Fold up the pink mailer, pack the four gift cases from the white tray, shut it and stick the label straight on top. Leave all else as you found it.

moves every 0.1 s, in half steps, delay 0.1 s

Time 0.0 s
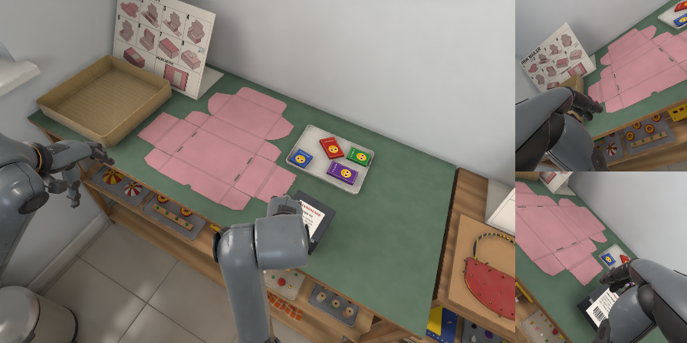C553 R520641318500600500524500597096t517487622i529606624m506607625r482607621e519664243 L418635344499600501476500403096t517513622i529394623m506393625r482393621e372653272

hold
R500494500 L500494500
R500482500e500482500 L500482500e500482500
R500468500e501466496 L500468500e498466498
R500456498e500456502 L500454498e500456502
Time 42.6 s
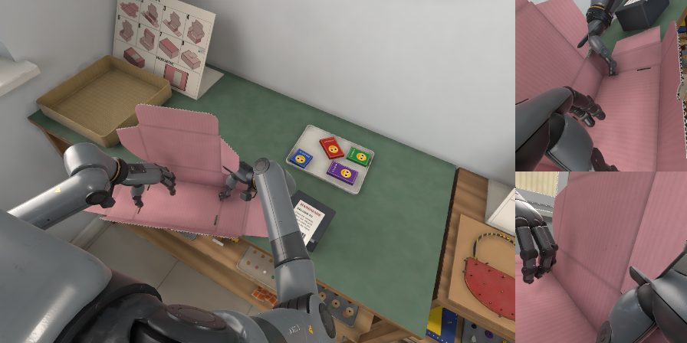C553 R482678375441581500452464580076t517500621i528592625m506593624r483592621e529630271 L442676359500600499418499443074t517497625i528408625m506407625r483405621e354638289

L501532531t500502499i500499500
R501520496504506499500 L501518535500510500500
R503520497502512500500 L500508537500520500500
R503522495500514500500e501506476 L500502539500522500500
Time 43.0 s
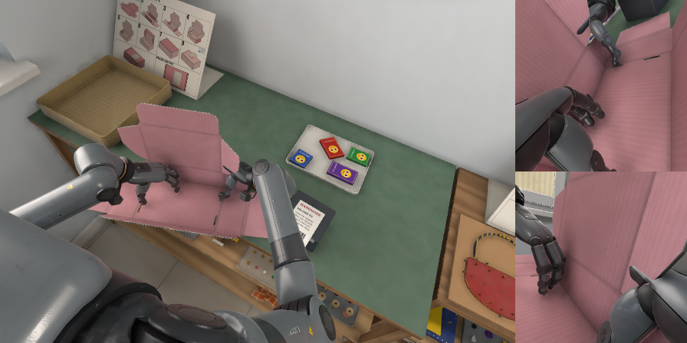C553 R482678375441581502454464582076t516500621i528592625m506593624r483592621e529630271 L442681365500600500416500446078t516500624i528406625m506406625r483407622e356639293

R502522492502514500500 L500502539500524500500r500498499
R502522492502514500500t491491498 L502502539500524500500
R502522492500514500500 L506502540500524500500r500497499
R502522492500514498500 L508500539498524500500r500496499
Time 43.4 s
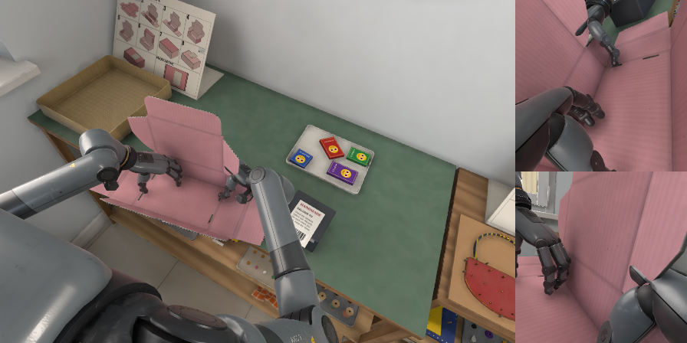C553 R483678375440580507464465587075t515501621i528592625m506593624r483593621e530631267 L442681373500600501408500462078t516500623i528406625m506406625r483408621e353637305

R500522492500512498500 L506500536498522500500
R500522492500508498500t492489498 L502504519r500495499
Rt493488497 L498510502500504500500
R497520493 L497514495r500496499
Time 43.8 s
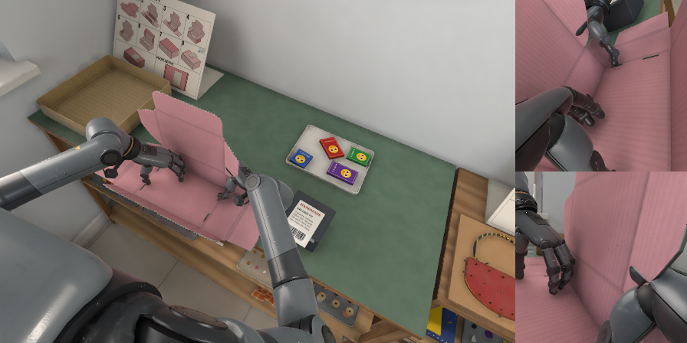C553 R483678375440579511471466589073t515503621i528592625m506593624r483592621e530632263 L443682378500600500404500474078t516500623i528406625m506406625r483406621e353634314

Rt494488497 L498516498r500497500
L500518498r500498500
hold
Rt495487498
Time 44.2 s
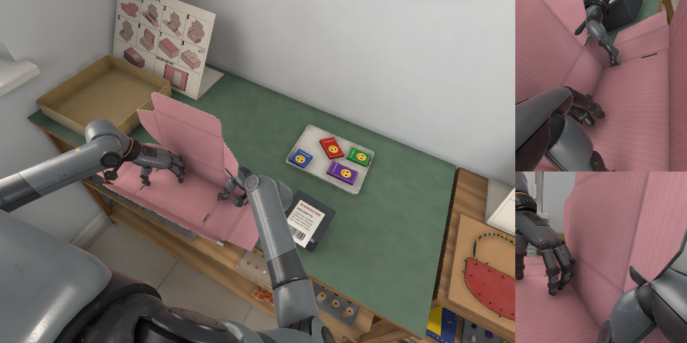C553 R483678375440579512471465589073t515503621i528592625m506593624r483592621e530632263 L443682378500600502403501474079t516501623i528406625m506406624r483405621e353634313

Rt496487498
Lt501499501r500498500
R497508495t497487498
R497498495
R492496498498498502500 Lt502499500
R487498501495494505500t497488498i500501500 Lt503498500
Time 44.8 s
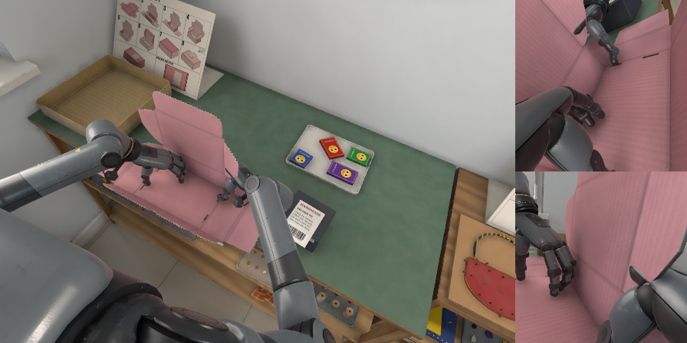C553 R483678374439579511471465589075t515501621i528592625m506593624r483593621e530632262 L443682377500600502403501475079t515502624i528406625m506407624r483406621e353635314

R483502502492492507500 Lm500498501
R481504504493492505500t499490499 Lt504497501
R477506501493492505500 Lt503496501
R473508500493492505500t500492499r500501500 L494518499t503496501m500497502
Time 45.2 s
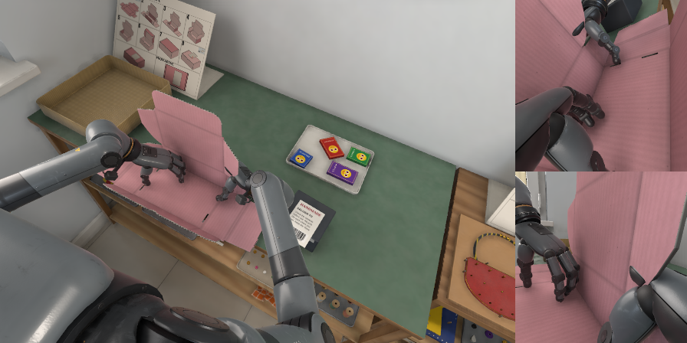C553 R481677374433574505470466589082t515495621i528593625m506593624r483593621e529632265 L443682378501600502403501474079t516503623i528406625m506408624r483407621e352634313

R469510501493492505500t500494499 Lt503495501
R467508501491490504500t501499501r500499500 Lm500495501
R473514500t502510503i500497500m500498500r500494500 Lt503494501m500494501
R476520499t502515504i500494501m500497500 Lt503493501m500493501r499494499
